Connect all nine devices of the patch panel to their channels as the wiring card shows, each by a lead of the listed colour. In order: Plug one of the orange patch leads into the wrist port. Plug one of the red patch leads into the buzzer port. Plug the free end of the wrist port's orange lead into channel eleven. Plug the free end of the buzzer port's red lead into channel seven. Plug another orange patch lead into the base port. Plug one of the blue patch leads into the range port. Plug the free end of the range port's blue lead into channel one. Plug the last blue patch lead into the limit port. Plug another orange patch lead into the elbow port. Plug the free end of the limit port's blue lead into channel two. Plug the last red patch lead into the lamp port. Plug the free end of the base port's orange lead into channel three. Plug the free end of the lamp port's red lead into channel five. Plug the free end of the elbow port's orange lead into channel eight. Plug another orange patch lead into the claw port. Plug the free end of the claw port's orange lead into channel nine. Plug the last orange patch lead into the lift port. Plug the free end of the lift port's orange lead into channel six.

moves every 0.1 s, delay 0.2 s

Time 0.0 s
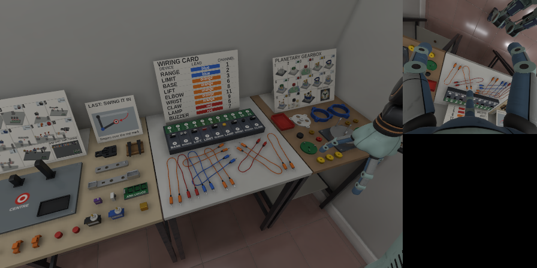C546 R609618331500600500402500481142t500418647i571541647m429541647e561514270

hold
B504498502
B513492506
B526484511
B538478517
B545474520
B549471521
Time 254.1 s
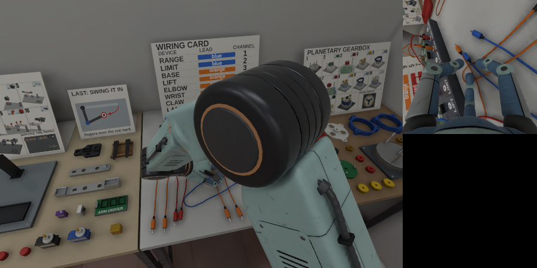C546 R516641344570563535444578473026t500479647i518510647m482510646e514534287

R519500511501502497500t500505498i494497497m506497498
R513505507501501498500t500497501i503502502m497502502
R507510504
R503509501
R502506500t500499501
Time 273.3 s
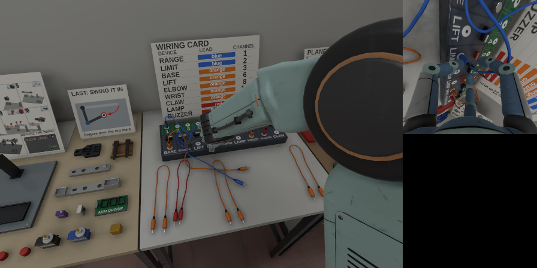C546 R511631374502577563508437577031t500478646i523513648m481511647e536521279

R502496470489501485500i497498499
R503504468484501482500
R503508468480501481500i497499500
R503509469477502483500
R503509471475502487500
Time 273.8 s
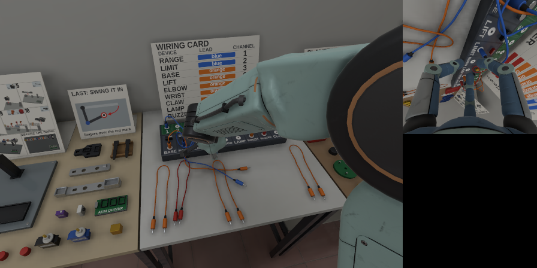C546 R512627359523585548495452588028t500479647i520511647m481511647e536518273

R503509473473502490500
R503508474471502493500
R503507477471503496500
R504507478471503498500
R504507480471503501500
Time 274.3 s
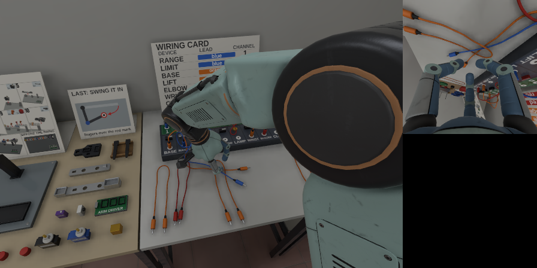C546 R514631343541591504492499600027t500479647i518511647m481511647e530523280

R504507481471503504500
R504507482472504506500
R504507483473504507500
R504507484474504509500
R504508485475505510500
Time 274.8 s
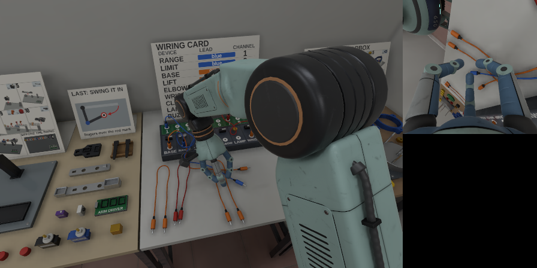C546 R516635330534583455496549587027t500479647i518511647m481511647e527532292

R504509486478505510500
R504512487483504508500
R503515489489502505500
R502512493494501503500
R501506497
